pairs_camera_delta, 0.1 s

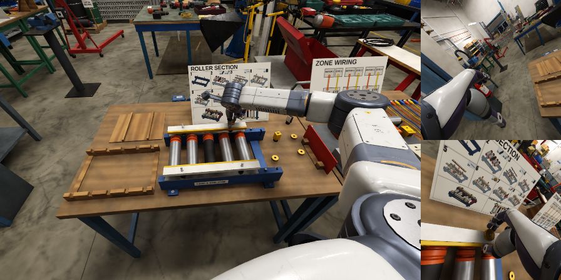R 93 -80 794, 1 69 72, 31 -69 66, 38, tips 15 20 125, 23 74 125, 6 73 125, -10 40 66, -22 40 59. L -530 54 185, -19 35 92, 41 88 -25, 96, tips 15 12 123, 21 -106 124, 4 -106 125, -13 -107 122, -28 -104 102. Base. Camera 655, 0 -69 -72

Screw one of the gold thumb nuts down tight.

R: position x=+0 y=-1 z=+1 rotation rx=+0.0 ry=-18.8 rz=-19.1 grip=-1 thumb thumb_x=+0 thumb_y=+0 thumb_z=+0 index index_x=+0 index_y=+0 index_z=+0 middle middle_x=+0 middle_y=+0 middle_z=+0 ring ring_x=+0 ring_y=+0 ring_z=+0 little little_x=+0 little_y=+0 little_z=+0 | L: position x=+0 y=+0 z=+0 | base forward=+0 left=+0 turn_left=+0.0
